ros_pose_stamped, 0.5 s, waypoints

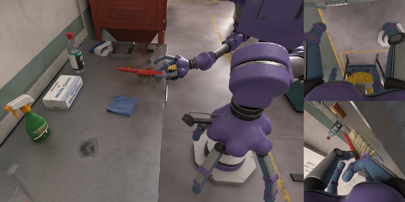R 424 -416 68, 76 -61 -21, 63 78 0, 29, tips 0 -5 175, -26 0 113, 3 43 189, -60 0 179. L 787 199 252, -2 8 -100, -13 -99 -8, 195, tips 0 110 179, 110 0 179, 0 -110 179, -110 0 179. Camera 1112 256 702, -51 -54 -67, -73 68 1
right_pose: {position: {x: 0.4244, y: -0.4162, z: 0.0684}, orientation: {x: 0.260, y: 0.733, z: -0.208, w: 0.593}}
right_gripper: {position: 0.0288}
right_thumb: {thumb_x: 0.0000, thumb_y: -0.0053, thumb_z: 0.1747}
right_index: {index_x: -0.0257, index_y: 0.0000, index_z: 0.1135}
right_middle: {middle_x: 0.0030, middle_y: 0.0431, middle_z: 0.1889}
right_ring: {ring_x: -0.0596, ring_y: 0.0000, ring_z: 0.1786}
left_pose: {position: {x: 0.7875, y: 0.1995, z: 0.2522}, orientation: {x: -0.997, y: 0.063, z: 0.012, w: 0.039}}
left_gripper: {position: 0.1954}
left_thumb: {thumb_x: 0.0000, thumb_y: 0.1098, thumb_z: 0.1788}
left_index: {index_x: 0.1099, index_y: 0.0000, index_z: 0.1788}
left_middle: {middle_x: 0.0000, middle_y: -0.1099, middle_z: 0.1788}
left_ring: {ring_x: -0.1099, ring_y: 0.0000, ring_z: 0.1788}

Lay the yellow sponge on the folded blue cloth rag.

right_pose: {position: {x: 0.4306, y: -0.4215, z: 0.0990}, orientation: {x: 0.260, y: 0.732, z: -0.209, w: 0.593}}
right_gripper: {position: 0.0133}
right_thumb: {thumb_x: 0.0000, thumb_y: 0.0061, thumb_z: 0.1668}
right_index: {index_x: -0.0259, index_y: 0.0000, index_z: 0.1137}
right_middle: {middle_x: 0.0014, middle_y: 0.0248, middle_z: 0.1845}
right_ring: {ring_x: -0.0593, ring_y: 0.0000, ring_z: 0.1786}
left_pose: {position: {x: 0.7875, y: 0.1994, z: 0.2523}, orientation: {x: -0.997, y: 0.063, z: 0.011, w: 0.039}}
